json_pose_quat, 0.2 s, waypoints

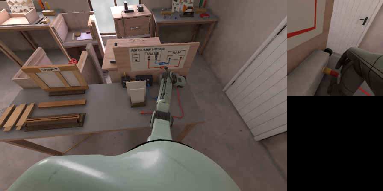R 841 107 843, 33 16 -93, 54 -84 4, 16, tips 22 32 129, 23 81 131, 8 52 89, -13 49 79. Base. Head 28 53. Camera 95 35 1601, 53 28 -80, 47 -88 0
{"arm": {"position": [0.841, 0.107, 0.843], "rotation": [0.032, -0.941, -0.283, -0.184], "gripper": 0.016, "thumb": [0.022, 0.032, 0.129], "index": [0.023, 0.081, 0.131], "middle": [0.008, 0.052, 0.089], "ring": [-0.013, 0.049, 0.079]}, "base": [0.000, 0.000, 0.000], "head": [0.495, 0.930]}

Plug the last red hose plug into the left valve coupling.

{"arm": {"position": [0.839, 0.106, 0.848], "gripper": 0.015, "index": [0.023, 0.080, 0.131], "middle": [0.008, 0.053, 0.089], "ring": [-0.013, 0.049, 0.080]}}
